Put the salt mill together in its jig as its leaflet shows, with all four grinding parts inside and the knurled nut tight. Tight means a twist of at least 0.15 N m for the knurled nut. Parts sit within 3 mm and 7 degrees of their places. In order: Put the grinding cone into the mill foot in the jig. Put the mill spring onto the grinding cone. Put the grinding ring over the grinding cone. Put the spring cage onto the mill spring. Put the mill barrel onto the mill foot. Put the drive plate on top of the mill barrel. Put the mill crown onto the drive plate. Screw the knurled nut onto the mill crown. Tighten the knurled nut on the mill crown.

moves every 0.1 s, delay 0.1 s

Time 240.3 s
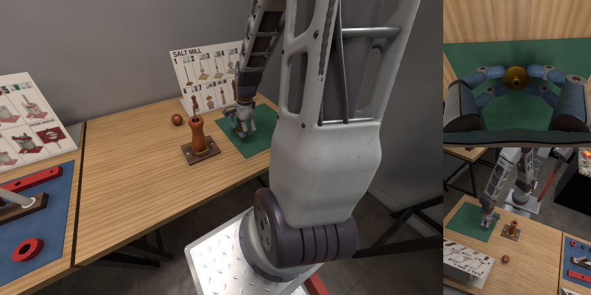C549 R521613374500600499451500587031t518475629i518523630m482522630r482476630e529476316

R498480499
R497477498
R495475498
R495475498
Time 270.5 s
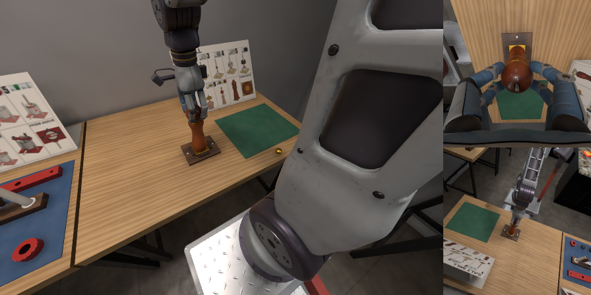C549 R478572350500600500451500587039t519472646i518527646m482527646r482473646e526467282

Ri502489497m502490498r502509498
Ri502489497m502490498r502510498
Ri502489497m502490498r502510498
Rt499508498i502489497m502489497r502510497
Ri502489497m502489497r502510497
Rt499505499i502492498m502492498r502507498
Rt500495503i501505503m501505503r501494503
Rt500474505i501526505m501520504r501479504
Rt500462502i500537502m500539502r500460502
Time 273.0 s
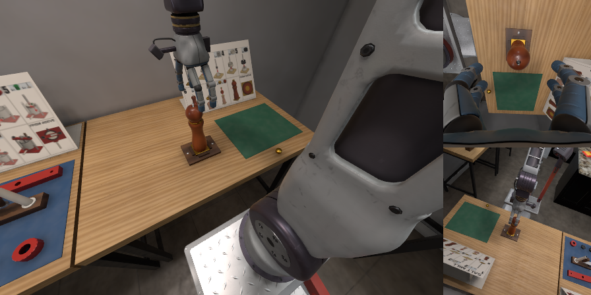C549 R484557352500600500439500579112t518436647i518565647m482563647r482437647e531466275

R539500509500483499500t500507500i500492500r500504500
R541500509500483499500t500509500i500490500m500494500r500506500
R541499508500483499500t500508500i500490500m500495500r500508500
R540500506500483500500t500507500i500490500m500493500r500510500
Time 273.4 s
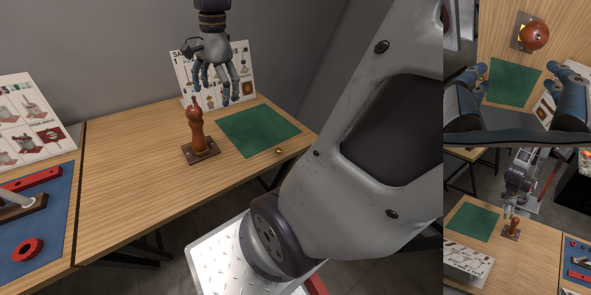C549 R499557356500600499422500563093t518445647i518555647m482557647r482443647e534465273

R536501504500483500500t500506500i500496500m500491500r500504500
R533503502500483499500t500506500i500495500m500490500r500505500
R532505501500483499500t500506500i500496500m500495500r500505500
R533509500500483499500t500506500i500495500m500495500
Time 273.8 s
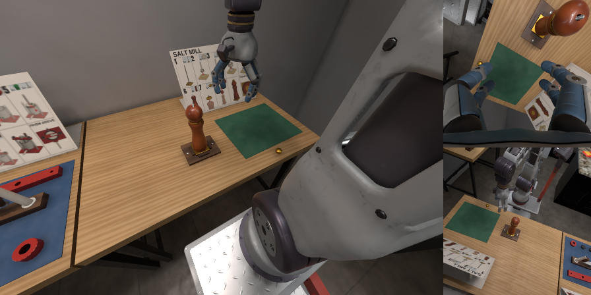C549 R512557358500600499411500545080t518452647i518548647m482548647r482450647e534465271

R533513500500483500500t501500500i500496500m500496500r500505500
R533515499500483500500t501500500i500495500m500495500r500505500
R533518498500483500500t500502500i500496500m500496500r500505500
R532520497501483499500t500505500i500495500m500495500r500505500
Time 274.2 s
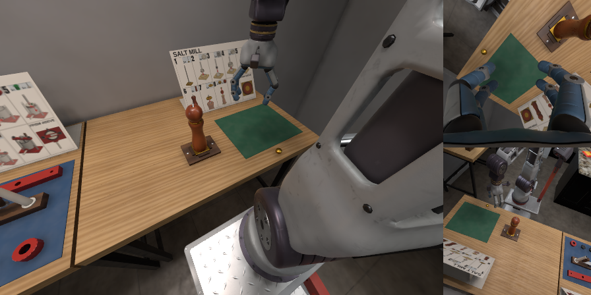C549 R526562358499600499403500523071t519456647i518542647m482543647r482456647e535465270

R531522496500483499500t500505500m500496500r500505500
R530523495500483499500t500505500i500495500m500495500r500505500
R529525495500483499500t500505500r500504500
R527525494500483500500t500505500i500495500m500495500r500505500
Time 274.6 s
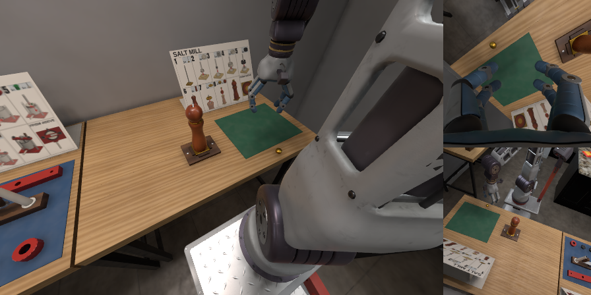C549 R540572356500600499400500496058t519462647i518537647m482537647r482463647e535466273

R525525495500483500500t500501500i500498500m500498500r500502500
R521526496500483500500t500505499i500492499m500492499r500508499
R517526496501483499500t500501500i500498500m500499500r500502500
R515527496501484499500t500504500i500497500m500497500r500504500
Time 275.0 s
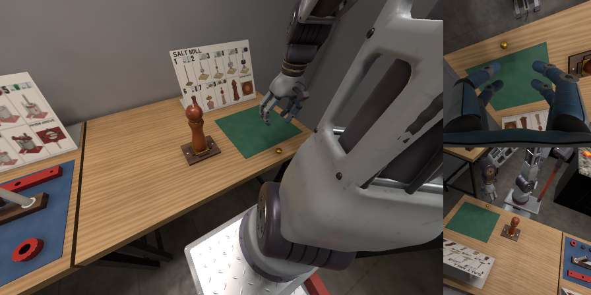C549 R549582354499600499404499472048t519467646i518531646m482531646r482469646e537466279

R513529495500484499500t500502500i500497500m500497500r500503500
R512532496500484500500t500506499i500491498m500491498r500509498
R510534496500484500500t500502500i500498500m500498500r500502500
R508533496500485500500t500500501
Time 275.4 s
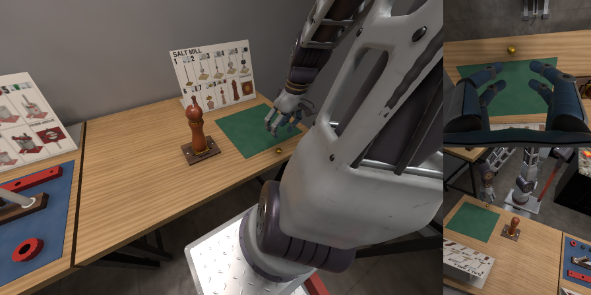C549 R554593353500600499411500454041t519470646i518527646m482527646r482473646e538467285

R506531497500487500500t500503500i500496500m500496500r500504500
R504525497500489500500t500501500i500500501m500500501r500500501
R503518498500492499500t500501500i500499500m500499500r500501500
R502511499501495499500t500501500i500502500m500502500r500498500
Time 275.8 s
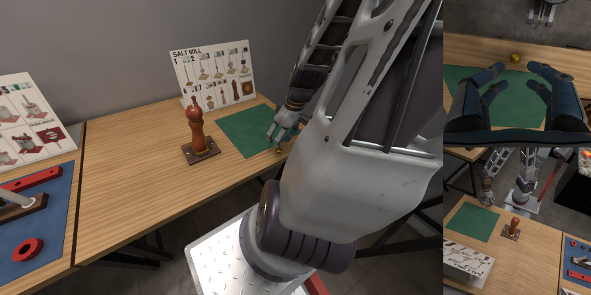C549 R557606351500600499423499436036t519473646i518525647m482525647r482475647e542469296

Rm500501500
hold
hold
hold
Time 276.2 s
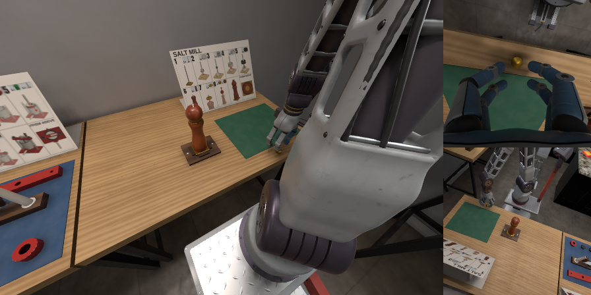C549 R557608351500600500425500434036t519474646i518526646m482526647r482474646e542469297

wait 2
R500501500
R500503501
R499504501
R499504502
R499505501
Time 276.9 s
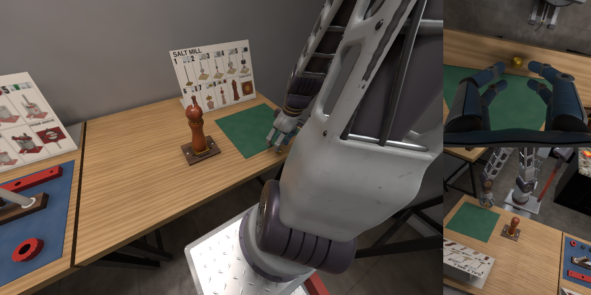C549 R557609352500600500425500434036t519474646i518526646m482526647r482474646e543470299

R499506502
R499506501
R500505501
R500506500
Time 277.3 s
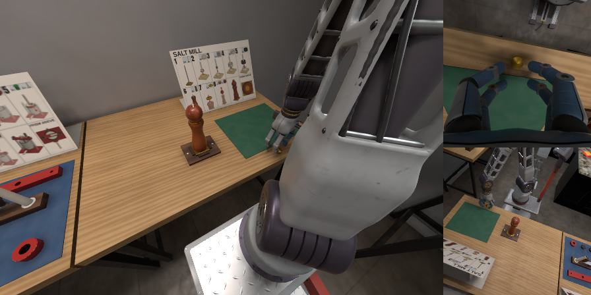C549 R557612352500600500425500434036t519474646i518526646m482526647r482474646e543471301

R500506501
R499506501
R500506500
R500506500
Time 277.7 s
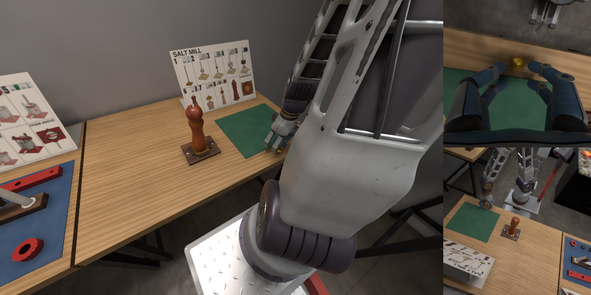C549 R557614352500600500425500434036t519474646i518526646m482526647r482474646e544471304

R500506500
R500505500
R500505500
R500503500
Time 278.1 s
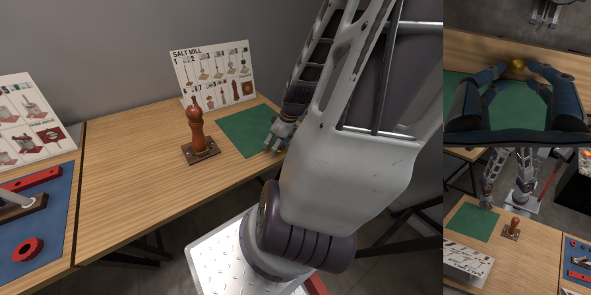C549 R557616352500600500425500434036t519474646i518526646m482526647r482474646e544472305

R500500500
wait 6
Rt500501500i500498500m500498500r500501500
Rt500504499i500493499m500493499r500507499
R499500500t500508498i500488497m500488497r500512497
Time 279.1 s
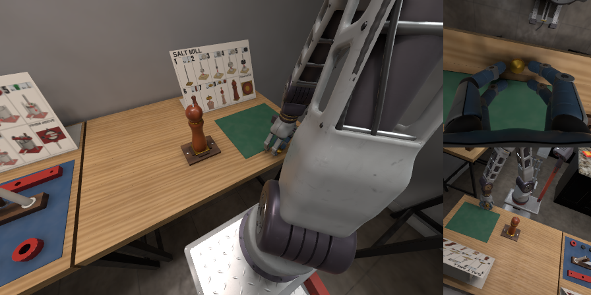C549 R557616352500600500425500434033t519475646i518524646m482525646r482475646e544472306

Rt500508498i500488497m500488497r500512497
Rt500507499i500491498m500491498r500509498
Rt500506499i500492498m500493499r500506499
Rm500496499
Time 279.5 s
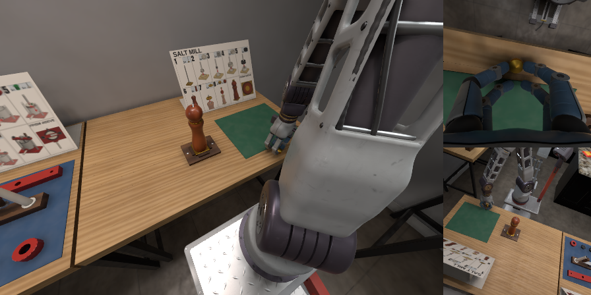C549 R557616352500600500425500434020t519481645i518517645m482512643r482488643e544472306

Rt500509498i500489497m500495499r500505499
hold
Rm500497499
Ri500488496
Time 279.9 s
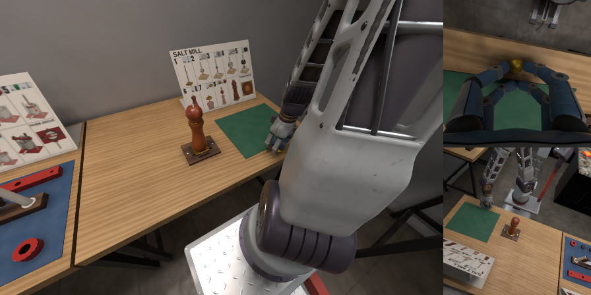C549 R557616352501600500425500434020t519481646i518517645m482507642r482492642e544472306

hold
R500499500
R500497500
R500495500
R500493500
R500492500
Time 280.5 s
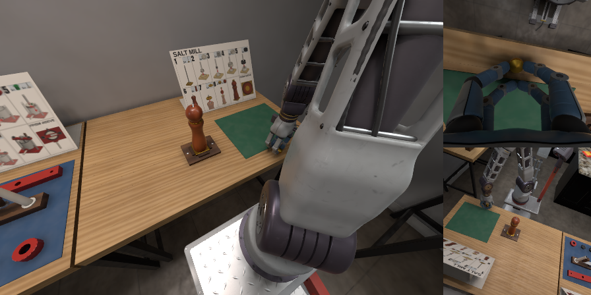C549 R557615352500600500425500434020t519481646i518517646m482507642r482492642e544472305

R500491500
R500493500
R500495500
hold
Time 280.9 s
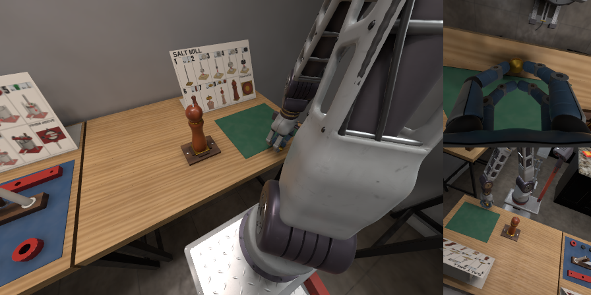C549 R557612352500600500425500434020t519481646i518517646m482507642r482492642e543471301

hold
hold
R499495500
R497491500
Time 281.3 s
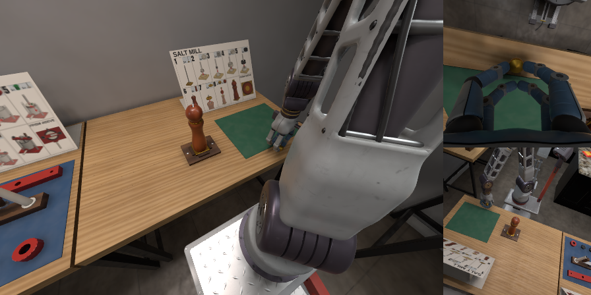C549 R556611352500600500425500434020t519481646i518517646m482507642r482492642e543470300

R495485500
R494482500
R492476500
R489473500
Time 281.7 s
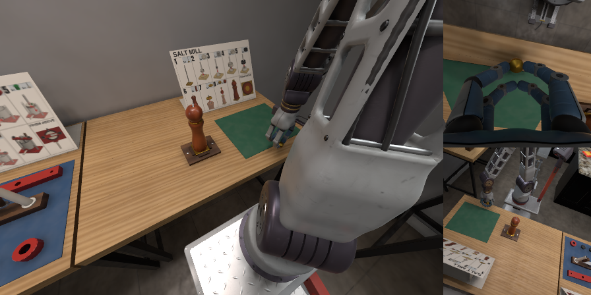C549 R554605352501600500425500434020t519481646i518517646m482507642r482492642e541469296

R488472499
R487473499
R487475499
R486475500
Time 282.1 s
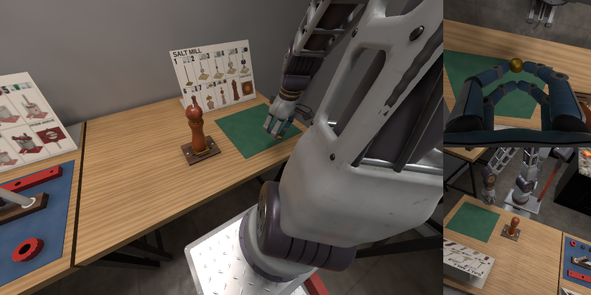C549 R549594352501600500425500434020t519481646i518517646m482507642r482492642e538467285

R485476500
R484476500
R483477499
R483478500
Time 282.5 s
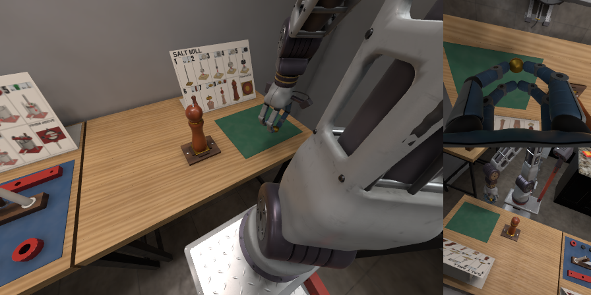C549 R543584352501600500425500434020t519481646i518517646m482507642r482492642e536466277

R483480500
R483482500
R482482500
R481483500
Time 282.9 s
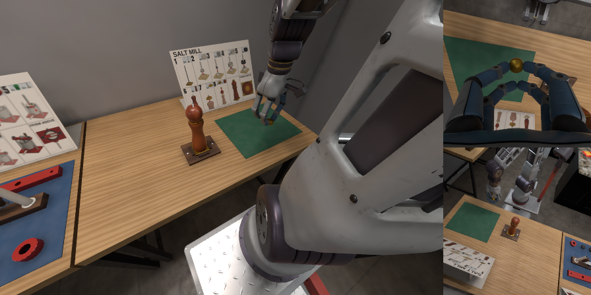C549 R535575352501600500425501434020t519481646i518517646m482507642r482492642e535465270

R481484499
R480484499
R478485499
R477485499
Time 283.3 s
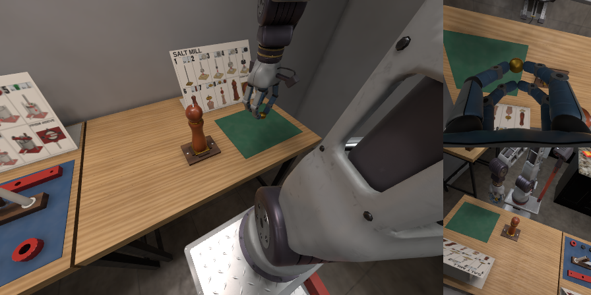C549 R527569351501600500425501434020t519481646i518517645m482507642r482492642e535465266

R476485499
R475485499
R474485499
R473486499
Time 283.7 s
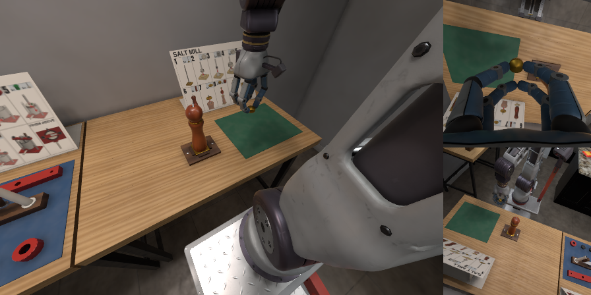C549 R517563350501600500425501434020t519481646i518517645m482507642r482492642e536466265

R472487499
R472488500
R472489500499500501500
R472491500
